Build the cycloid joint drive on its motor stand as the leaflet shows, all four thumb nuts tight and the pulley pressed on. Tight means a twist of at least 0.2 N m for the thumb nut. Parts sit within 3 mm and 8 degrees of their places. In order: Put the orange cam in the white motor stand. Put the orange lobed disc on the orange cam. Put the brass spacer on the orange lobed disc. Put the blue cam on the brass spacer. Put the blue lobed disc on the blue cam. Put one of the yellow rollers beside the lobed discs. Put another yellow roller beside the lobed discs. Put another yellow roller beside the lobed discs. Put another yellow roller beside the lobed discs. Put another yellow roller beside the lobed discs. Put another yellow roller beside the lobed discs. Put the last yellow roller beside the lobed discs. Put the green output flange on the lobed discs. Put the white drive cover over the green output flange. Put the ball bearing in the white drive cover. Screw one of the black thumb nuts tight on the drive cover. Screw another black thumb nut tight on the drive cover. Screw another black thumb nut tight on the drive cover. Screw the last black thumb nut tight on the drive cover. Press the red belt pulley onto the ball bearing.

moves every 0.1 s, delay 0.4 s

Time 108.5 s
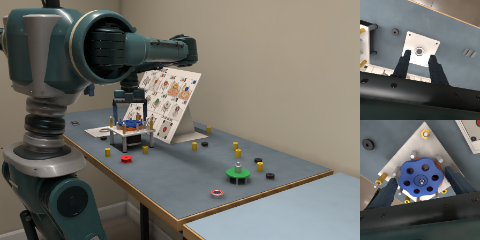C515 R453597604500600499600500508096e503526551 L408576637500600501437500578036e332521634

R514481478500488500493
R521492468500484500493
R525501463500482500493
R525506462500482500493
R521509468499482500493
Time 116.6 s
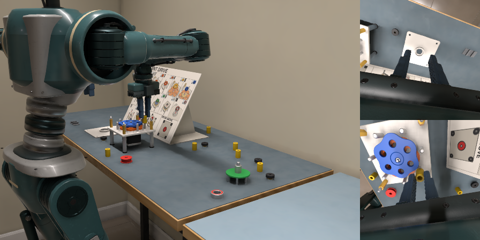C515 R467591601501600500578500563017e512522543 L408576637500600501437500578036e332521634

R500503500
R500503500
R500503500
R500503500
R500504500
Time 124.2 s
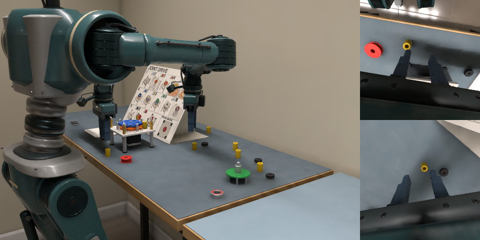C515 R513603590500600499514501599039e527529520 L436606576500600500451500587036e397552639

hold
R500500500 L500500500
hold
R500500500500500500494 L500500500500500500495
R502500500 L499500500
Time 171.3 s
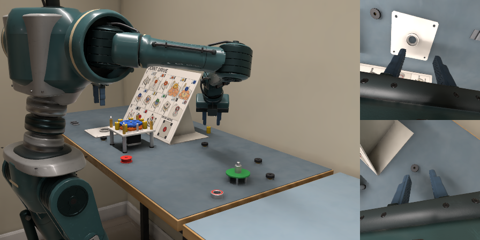C515 R532596596501579562600501497038e534530490 L414588655500600501444499583056e341525639

R501516543505500500500
R497516547505499501500
R492513548504499501500
R489510543502500500500
R489506532
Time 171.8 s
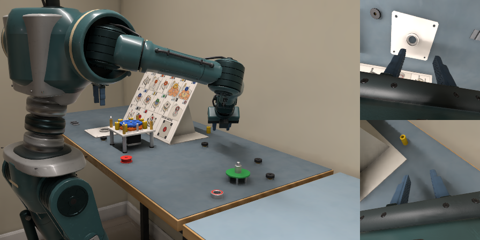C515 R539605615500565576600499500040e530541505 L414588655500600501444499583056e341525639

R490504520
R493502510501500501500
hold
hold
hold
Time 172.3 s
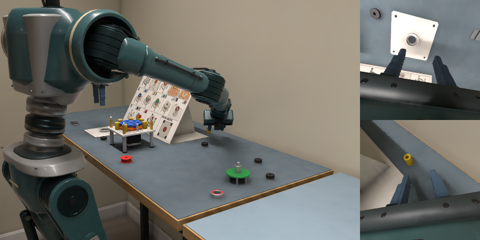C515 R535610634499563578600499501040e520549523 L414588655500600501444499583056e341525639

hold
R497500505
R494501509
R490503516
R490505521
R492507523500500499500
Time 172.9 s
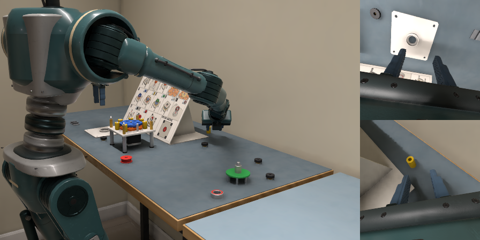C515 R534610635499562579600500501040e519550524 L414588655500600501444499583056e341525639

R496509520
R499508515
R500507509
R500505504
hold
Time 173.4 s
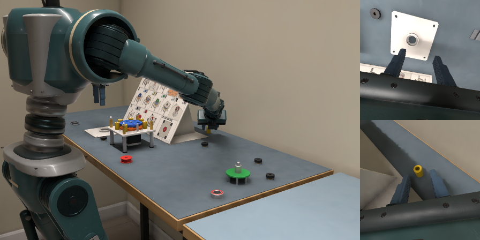C515 R530613645499562579600500502040e508553536 L414588655500600501444499583056e341525639

R500500500
hold
hold
R500500500500500500494
hold
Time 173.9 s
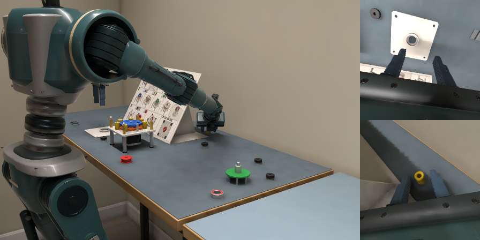C515 R530615649499562579600499501040e502554542 L414588655500600501444499583056e341525639

R500500500500500501494
hold
R500500500500500500494
hold
R500500500500500500494
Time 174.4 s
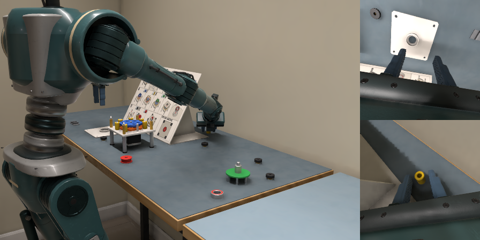C515 R530615649499562579600499501030e502554542 L414588655500600501444499583056e341525639

R500500500
R500500500500500500494
hold
R500500500500500500494
hold
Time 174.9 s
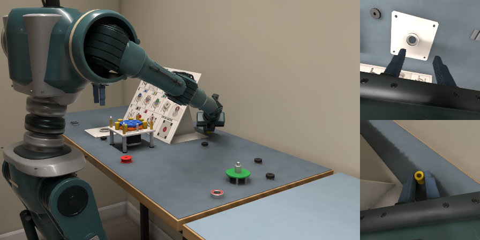C515 R530615649499562579600500501018e502554542 L414588655500600501444499583056e341525639

hold
R501493498
R503486494
R507486481
R510489469
R513492461
R515493459
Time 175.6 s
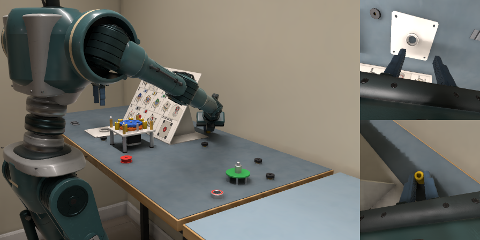C515 R530613648499562579600500501017e506553538 L414589655500600500444499583056e341525639

R514494459
R511493459500499500500
R504490458500498500500
R495487459500497500500
R486484462500497500500e513479461
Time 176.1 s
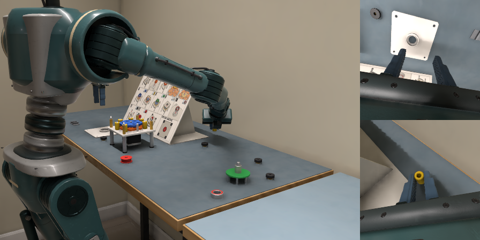C515 R537608630499562579600500501017e524548515 L414588655500600500444500583056e341525639

R479483465500496500500e510479464
R475484469500495500500
R473485472499495500500
R469485474499495500500
R465485476500494501500
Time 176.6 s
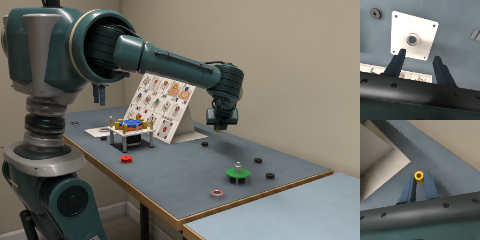C515 R535601608496562579600499505017e532538493 L414588655500600500444499583056e341525639

R462487477500494501500
R460487479500494500500
R458489483500494500500
R457491488500494500500e499502494
R455493493500494500500
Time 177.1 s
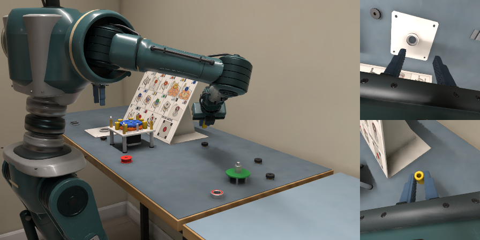C515 R518593593489562578599500514017e532535478 L414588655500600500444499583056e341526639

R454494496500493500500 L500500500
R452495499500493500500
R452496501500493500500
R454497502500493501500
R457498504500493501500e498513524
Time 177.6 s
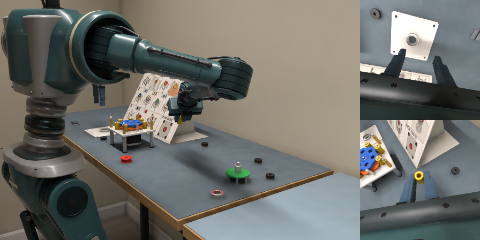C515 R494588585480562576597499525017e531538475 L414588655500600500444499583056e341526639

R463502509500495500500e496514529
R469506514500496500500e494516530
R479507515e494513525
R487505512500499500500
R494503506
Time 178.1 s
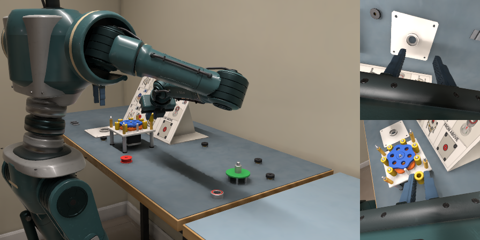C515 R470586586470562573593500538017e530547488 L414588654500600501444499583056e341526639

hold
hold
R500502501
R499503502
R499502501
